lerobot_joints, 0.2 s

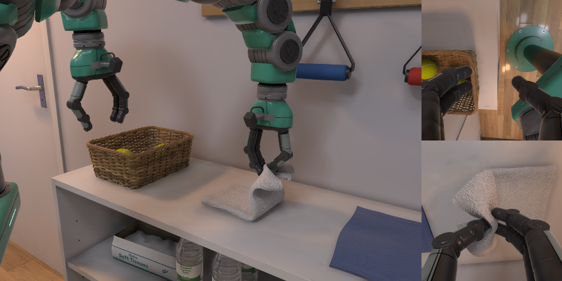R joints 10 13 -16 14 25 27 -114, 672 -95 957, 0 0 -100, -50 87 0, 0, tips 0 -7 144, 12 8 146, -12 7 146. L joints -26 -3 -4 30 5 22 52, 360 71 1052, 9 4 -100, -87 -48 -9, 54, tips 0 36 145, 12 -34 147, -12 -35 146. Camera 317 -651 1200, 36 89 -27, 93 -37 1
{"right_j1.pos": 10.4, "right_j2.pos": 12.6, "right_j3.pos": -15.8, "right_j4.pos": 14.4, "right_j5.pos": 24.8, "right_j6.pos": 27.0, "right_j7.pos": -113.8, "right_grip.pos": 0, "right_thumb_x.pos": 0.0, "right_thumb_y.pos": -7.1, "right_thumb_z.pos": 143.8, "right_index_x.pos": 11.5, "right_index_y.pos": 7.6, "right_index_z.pos": 145.8, "right_middle_x.pos": -11.5, "right_middle_y.pos": 7.5, "right_middle_z.pos": 145.7, "left_j1.pos": -26.3, "left_j2.pos": -3.3, "left_j3.pos": -4.3, "left_j4.pos": 30.2, "left_j5.pos": 4.7, "left_j6.pos": 22.0, "left_j7.pos": 52.4, "left_grip.pos": 42, "left_thumb_x.pos": 0.0, "left_thumb_y.pos": 36.2, "left_thumb_z.pos": 145.1, "left_index_x.pos": 11.5, "left_index_y.pos": -34.4, "left_index_z.pos": 146.6, "left_middle_x.pos": -11.5, "left_middle_y.pos": -34.6, "left_middle_z.pos": 146.4}

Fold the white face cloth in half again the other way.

{"right_j1.pos": 10.4, "right_j2.pos": 12.6, "right_j3.pos": -15.8, "right_j4.pos": 14.4, "right_j5.pos": 24.8, "right_j6.pos": 27.0, "right_j7.pos": -113.8, "right_grip.pos": 0, "right_thumb_x.pos": 0.0, "right_thumb_y.pos": 21.7, "right_thumb_z.pos": 124.1, "right_index_x.pos": 11.5, "right_index_y.pos": -17.0, "right_index_z.pos": 131.9, "right_middle_x.pos": -11.5, "right_middle_y.pos": -16.5, "right_middle_z.pos": 131.6, "left_j1.pos": -26.3, "left_j2.pos": -3.3, "left_j3.pos": -4.3, "left_j4.pos": 30.2, "left_j5.pos": 4.7, "left_j6.pos": 22.0, "left_j7.pos": 52.4, "left_grip.pos": 43, "left_thumb_x.pos": 0.0, "left_thumb_y.pos": 36.6, "left_thumb_z.pos": 145.1, "left_index_x.pos": 11.5, "left_index_y.pos": -34.4, "left_index_z.pos": 146.6, "left_middle_x.pos": -11.5, "left_middle_y.pos": -34.3, "left_middle_z.pos": 146.4}
